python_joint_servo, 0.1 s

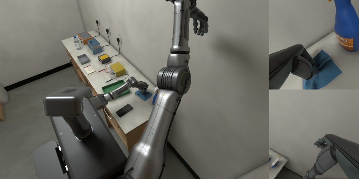R joints 120 -1 36 11 -113 33, 699 121 1628, 0 0 -100, 100 0 0, 114, tips 18 -13 147, 25 124 148, 5 125 149, -15 125 145, -33 123 122. L joints 18 28 83 23 -64 8, 683 459 868, 1 0 -100, -100 -9 -1, 0, tips 17 -42 148, 20 -58 149, 8 -52 76, -12 -49 68, -25 -48 62. Torso joints 878. Camera 76 -340 2038, 35 57 -74, 83 -56 -3
right.servo_j([2.089, -0.011, 0.626, 0.197, -1.973, 0.575])
right.gripper.move(0.114)
right.move_thumb(0.018, -0.013, 0.147)
right.move_index(0.025, 0.124, 0.148)
right.move_middle(0.005, 0.125, 0.149)
right.move_ring(-0.015, 0.125, 0.145)
right.move_little(-0.033, 0.123, 0.122)
left.servo_j([0.314, 0.497, 1.455, 0.406, -1.116, 0.138])
left.gripper.move(0.000)
left.move_thumb(0.017, -0.042, 0.148)
left.move_index(0.020, -0.058, 0.149)
left.move_middle(0.008, -0.052, 0.076)
left.move_ring(-0.012, -0.049, 0.068)
left.move_little(-0.025, -0.048, 0.062)
torso.move(0.878)

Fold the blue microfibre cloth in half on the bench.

right.servo_j([2.091, -0.012, 0.621, 0.197, -1.970, 0.575])
left.servo_j([0.311, 0.500, 1.468, 0.408, -1.125, 0.143])
left.move_thumb(0.022, -0.081, 0.130)
left.move_index(0.027, -0.025, 0.130)
left.move_middle(0.008, -0.053, 0.075)
left.move_ring(-0.012, -0.051, 0.067)
left.move_little(-0.026, -0.049, 0.061)
